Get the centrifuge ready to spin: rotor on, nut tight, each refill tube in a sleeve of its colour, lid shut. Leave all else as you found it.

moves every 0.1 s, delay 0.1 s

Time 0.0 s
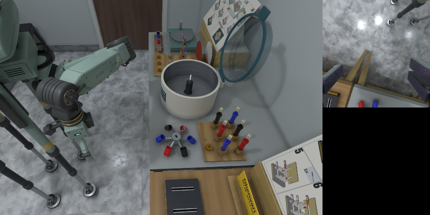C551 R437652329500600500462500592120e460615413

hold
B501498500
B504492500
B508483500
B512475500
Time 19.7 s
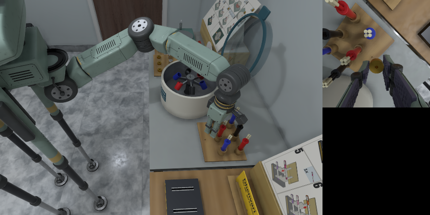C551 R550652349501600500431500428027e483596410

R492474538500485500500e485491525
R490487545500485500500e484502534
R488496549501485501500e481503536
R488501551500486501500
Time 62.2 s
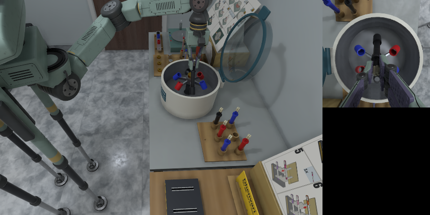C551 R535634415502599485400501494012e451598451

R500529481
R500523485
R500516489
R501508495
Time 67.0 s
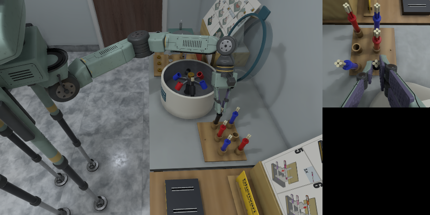C551 R562655374503586450400500495012e476620434

R498468501501500500500
R498463503503499500500
R496458504506500501500
R495453505507500501500
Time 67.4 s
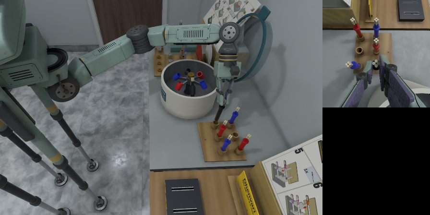C551 R561642375503587451400500494012e477612432

R493450506508500500500
R491454511508500500500
R489460514509500500500
R487471518510500501500
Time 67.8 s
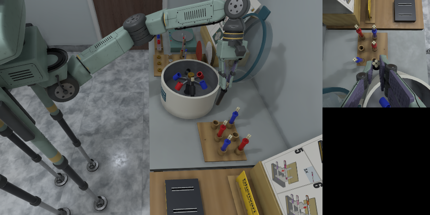C551 R558621378502592461400500495012e476599426

R484480523511500501500
R479491533513500501500
R474500542514500501500
R472504547515500501500
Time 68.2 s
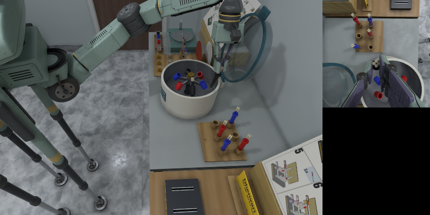C551 R551612388502597477400501494012e471590427

R474504545514500501500
R477507539513500502500
R479511532511500502500
R486518523508500501500
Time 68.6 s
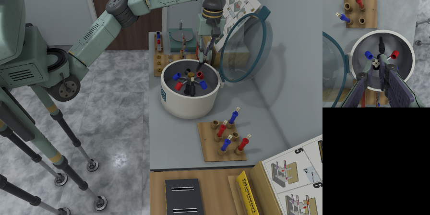C551 R540614407501600497400501494012e460586437

R491523516506500501500
R495523510
R497518506502500500500
R499510502
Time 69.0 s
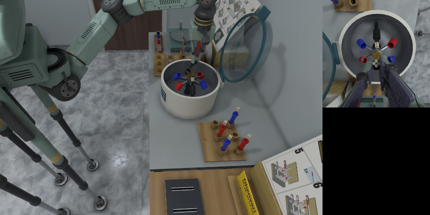C551 R535623414499600507400500494012e455588442

hold
R500500500
hold
R499501501
R498504503501500501500
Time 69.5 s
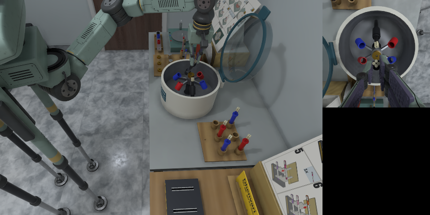C551 R535626415500600508400500494012e455589444

R498508507
R498512509
R499517511
R499522514e494506508
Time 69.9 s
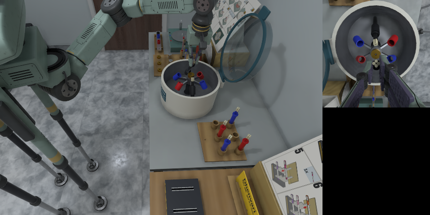C551 R534629417499600508400499494012e454591445

R499527518e493509510
R499528520
R499527519
R499522515
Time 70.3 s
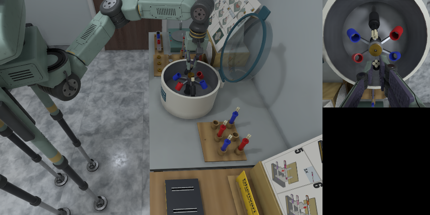C551 R533639424499600508400499494012e451595449

R499515511
R500508506
hold
R500500500
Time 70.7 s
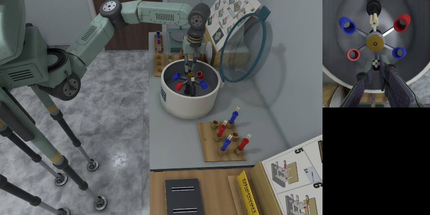C551 R533646429499600508400499494012e449598452

hold
R500500500500500500515
R500500500500500500505
hold
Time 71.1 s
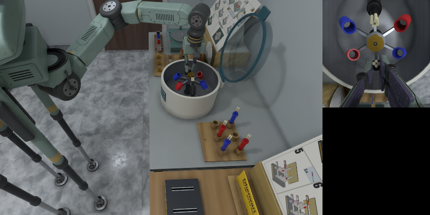C551 R533646429499600508400499494013e449598452

hold
R500498499
R500491497
R500482493
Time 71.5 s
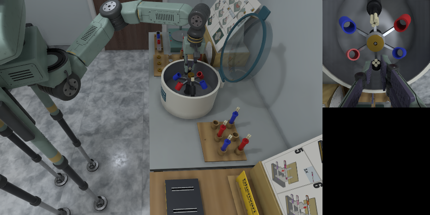C551 R533646429499600508400499494017e449598452

R502475487
R505475480499501501510
R512485470497504501500
R518498461496506501500
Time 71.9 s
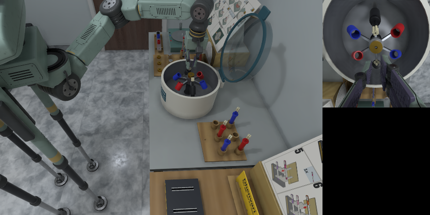C551 R534637424499600508400499495018e452594448

R521505454495507500500
R521507450495507500500
R520507451494507500500
R521506450494508500500
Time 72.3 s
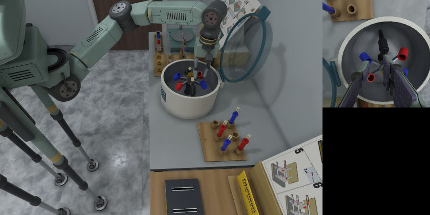C551 R543637405498600501400498505027e463596440

R520507451494508500500
R520507449494508500500
R520507450494507500500
R519506451495507500500
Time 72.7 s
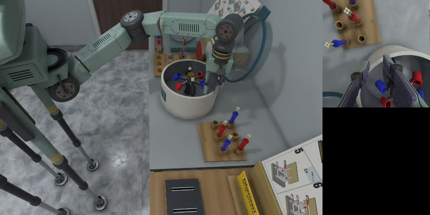C551 R551640384497600493401498516027e475600428

R519506454495507500500
R519505456495507499500
R515504467496505499500
R510503477497503500500
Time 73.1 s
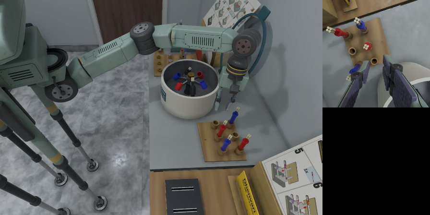C551 R560643364495599486404499527027e485603413

R505501489
R502500496500501499500
hold
R500500501
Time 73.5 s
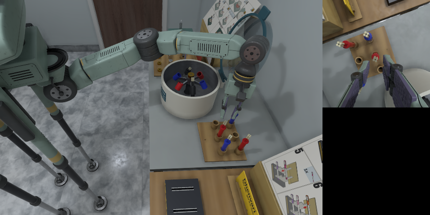C551 R563643358495599484405500530027e487604407

hold
hold
R500506500
R501513499
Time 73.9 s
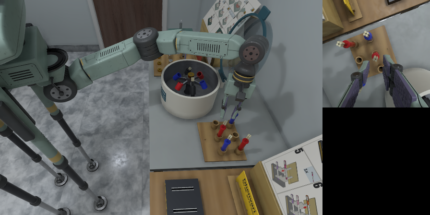C551 R563644358495599484405500530027e487604407

R501519499
R501523499499499500500
R501521499
R500516499500500500480
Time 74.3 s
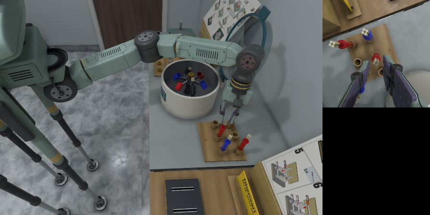C551 R563652357495598483404500529027e487608409

R499509499
R500505500
hold
hold
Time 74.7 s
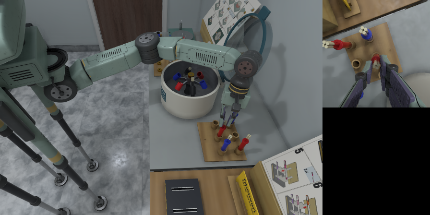C551 R563656357495598483404500529013e488610410

hold
hold
hold
R500490499
R500480499
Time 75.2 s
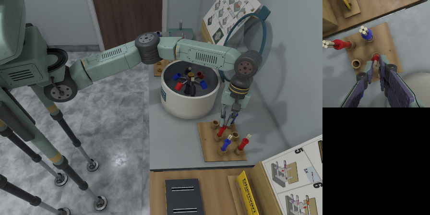C551 R563656357495598483404500529012e488610410

R499472500
R497469502501501499500
R495465505504505498500
R492458509506508496500
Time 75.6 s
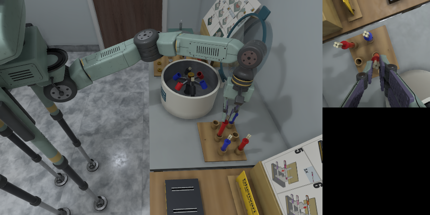C551 R562645357496599484405501530012e487605408

R487453513508510494500
R484452519509512493500
R481460528510513493500
R479473535510513494500
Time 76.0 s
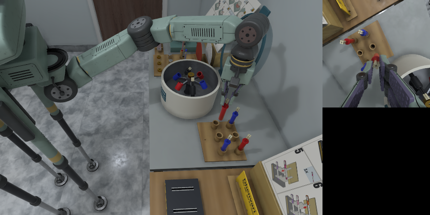C551 R558626363503600495410505544012e482594410

R479487542510512494500
R479494548510512494500
R477499552510513494500
R476500550509512494500
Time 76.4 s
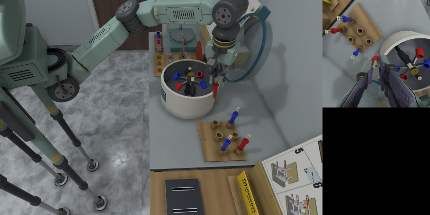C551 R548618380513599509420505560012e471587425

R476502551509512494500
R477503550509512494500
R478508547509511494500
R480512540507510495500
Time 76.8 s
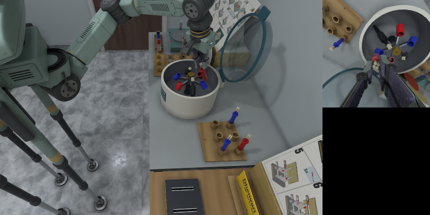C551 R538619402526595519434503575012e453586443

R485515528506507497500
R491515517504505498500
R497510507
hold
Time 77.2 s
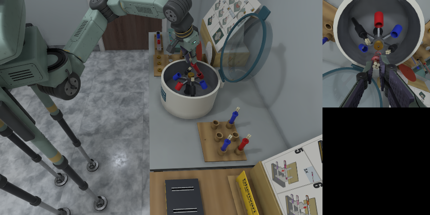C551 R531625414534591523443500582012e440590453

R500500500
hold
R500500500
R502504503501500499500
R504508506502500499500
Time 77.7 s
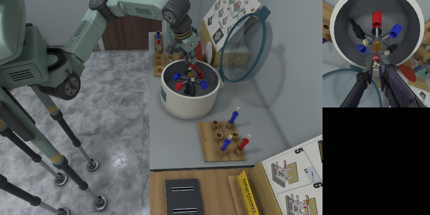C551 R531626415534591523443500582012e440591453

R507512507
R509515506
R512522508
R515526510
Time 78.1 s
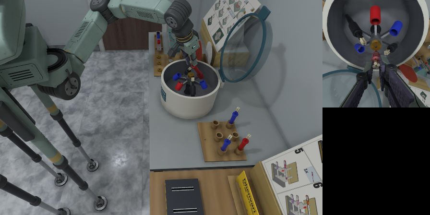C551 R534630418534590525443499582012e441593454

R516527511
R515526511
R511520509
R508514506
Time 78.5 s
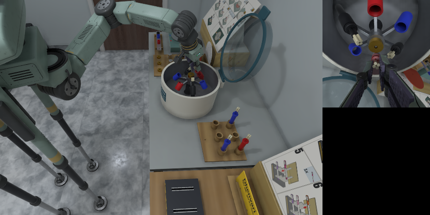C551 R540642422534591525443499582012e444598455

R503507502
R501502500
hold
hold
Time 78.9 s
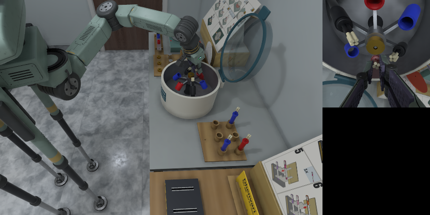C551 R542646424535590525443499582012e444601456

R500500500500500500515
R500500500500499500505
hold
R500499500500500500500
R498495499
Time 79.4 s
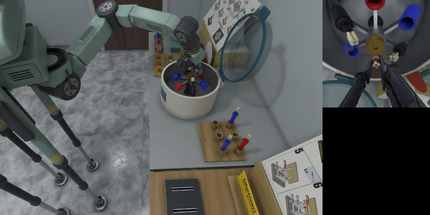C551 R542646424534590525442499582017e445600455

R494489496
R491482491
R490477487
R497480480500500500510
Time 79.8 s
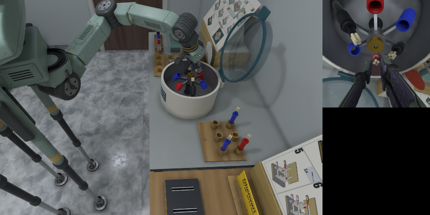C551 R540641422535590525443499582017e444598455

R507490471500500499500
R517499462501501499500
R522503456501501499500
R523504453
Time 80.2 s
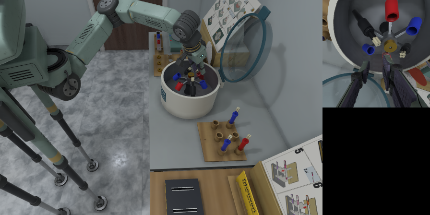C551 R542636410536590525443499582027e450594450

R522504455501500498500
R523505454e534503469
R522505454500501498500
R522506454
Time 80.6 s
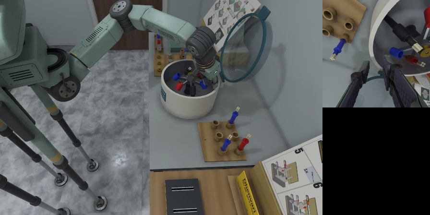C551 R552638391537589527443499582027e465593437

R522507454501501498500
R523507455
R524506454501501498500
R524505453
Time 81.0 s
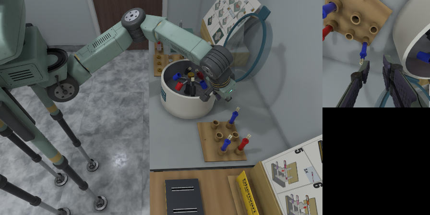C551 R562641371539588527444499583027e478595421

R525505452500501498500
R524504455500501498500
R523503457501501498500
R518503464
